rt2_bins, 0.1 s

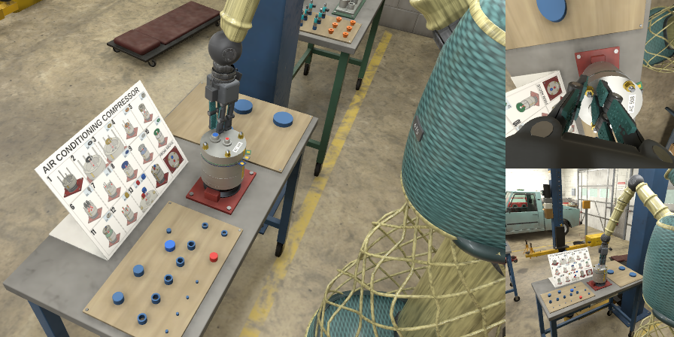R 643 -246 193, 3 8 -100, -70 72 4, 18. Camera 567 762 991, -2 -72 -69, -100 -4 7

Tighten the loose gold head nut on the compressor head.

0 128 128 128 128 128 128 213
